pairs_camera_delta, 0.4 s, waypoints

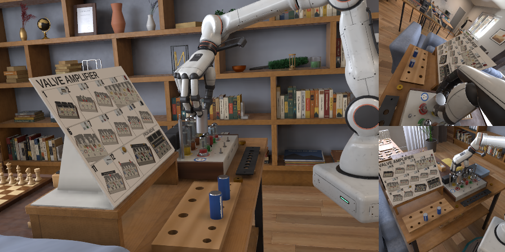R 36 -53 1202, 6 98 19, -64 19 -75, 27, tips 22 39 176, 34 88 178, 9 87 178, -14 61 79, -31 59 72. Base. Camera 1178, -6 -98 -20

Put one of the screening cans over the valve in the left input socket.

position x=+0 y=+8 z=+1 rotation rx=-2.0 ry=+0.2 rz=-0.5 grip=-15 thumb thumb_x=+2 thumb_y=+19 thumb_z=-5 index index_x=-2 index_y=-12 index_z=-4 middle middle_x=+0 middle_y=-8 middle_z=-3 ring ring_x=-1 ring_y=+1 ring_z=-1 little little_x=+1 little_y=+0 little_z=+0 | base forward=+0 left=+0 turn_left=+0.0
